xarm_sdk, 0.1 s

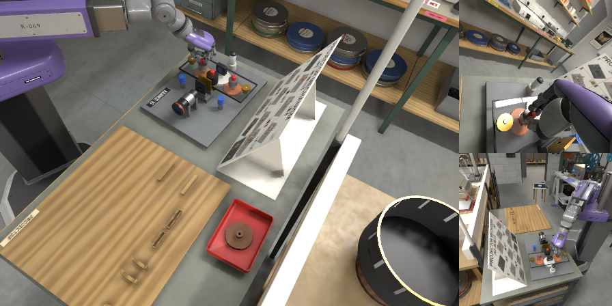R 297 601 86, 0 0 -100, 43 90 0, 9, tips 15 35 122, 24 59 122, 6 58 123, -8 30 70, -17 31 63. Base. Camera 1033 111 842, -42 37 -83, 59 80 6
arm.set_servo_cartesian([297.0, 601.0, 85.6, 179.8, 0.1, 154.3])
arm.set_gripper_position(81)
arm.move_thumb(15.2, 34.7, 121.7)
arm.move_index(23.6, 58.6, 122.1)
arm.move_middle(6.3, 58.4, 122.8)
arm.move_ring(-8.3, 29.8, 70.1)
arm.move_little(-17.4, 31.1, 62.7)
base.move(0.0, 0.0, 0.0)

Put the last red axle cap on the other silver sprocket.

arm.set_servo_cartesian([296.5, 600.8, 83.9, 179.8, 0.1, 154.3])
arm.set_gripper_position(56)
arm.move_thumb(14.3, 36.9, 120.7)
arm.move_index(23.6, 59.6, 122.1)
arm.move_middle(6.3, 57.4, 122.8)
arm.move_ring(-8.2, 30.4, 71.5)
arm.move_little(-17.3, 31.1, 65.3)
base.move(-0.1, 0.0, 0.0)
